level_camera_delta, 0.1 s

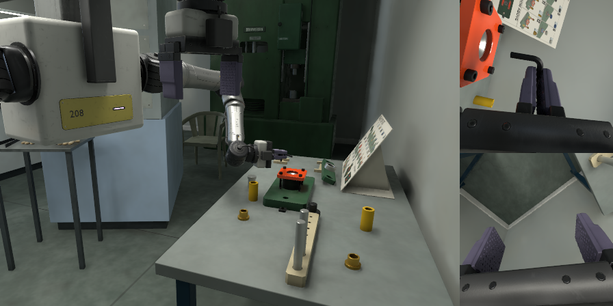R -39 30 484, 0 100 0, 75 0 66, 94. L 197 305 1136, 97 6 23, 3 -99 12, 6. Base. Camera 1288, 0 26 97, 100 -1 0

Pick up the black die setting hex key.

R500500500 L518514526512503497494
